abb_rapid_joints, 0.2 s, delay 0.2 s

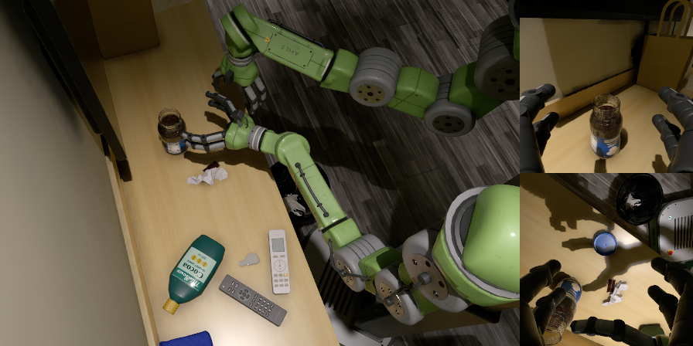R joints -6 9 71 20 136 125 -28, 585 -148 210, 0 0 -100, -99 17 0, 100, tips 18 -58 146, 18 58 147, -18 58 147, -18 -58 147. L joints -36 -4 21 78 100 47 -32, 633 -22 229, 98 2 -18, 2 -100 0, 115, tips 18 66 147, 18 -65 147, -18 -65 147, -18 65 147. Torso joints 766. Camera 313 449 1151, 12 -40 -91, -90 -43 7
T_ROB_R: MoveAbsJ [-5.6,9.2,71.1,20.1,136.2,125.0,-28.3], vmax, fine, tool0;
T_ROB_R: g_MoveTo 100.3;
T_ROB_R: Set_thumb [18.4,-58.2,146.5];
T_ROB_R: Set_index [18.4,58.1,146.5];
T_ROB_R: Set_middle [-18.4,58.1,146.5];
T_ROB_R: Set_ring [-18.4,-58.1,146.5];
T_ROB_L: MoveAbsJ [-36.4,-4.2,20.8,78.3,99.7,46.7,-32.5], vmax, fine, tool0;
T_ROB_L: g_MoveTo 114.8;
T_ROB_L: Set_thumb [18.4,65.7,146.5];
T_ROB_L: Set_index [18.4,-65.1,146.8];
T_ROB_L: Set_middle [-18.4,-65.1,146.8];
T_ROB_L: Set_ring [-18.4,65.1,146.8];
Set_torso [766.5];

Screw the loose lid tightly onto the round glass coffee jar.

T_ROB_R: MoveAbsJ [-5.6,9.3,72.1,18.9,136.3,124.8,-28.2], vmax, fine, tool0;
T_ROB_R: g_MoveTo 100.2;
T_ROB_R: Set_thumb [18.4,-58.2,146.1];
T_ROB_R: Set_index [18.4,57.8,146.2];
T_ROB_R: Set_middle [-18.4,57.8,146.2];
T_ROB_R: Set_ring [-18.4,-57.8,146.2];
T_ROB_L: MoveAbsJ [-36.3,-3.5,19.3,79.9,100.5,47.0,-33.7], vmax, fine, tool0;
T_ROB_L: Set_thumb [18.4,65.1,146.3];
T_ROB_L: Set_index [18.4,-65.4,146.8];
T_ROB_L: Set_middle [-18.4,-65.4,146.8];
T_ROB_L: Set_ring [-18.4,65.4,146.8];
Set_torso [731.7];
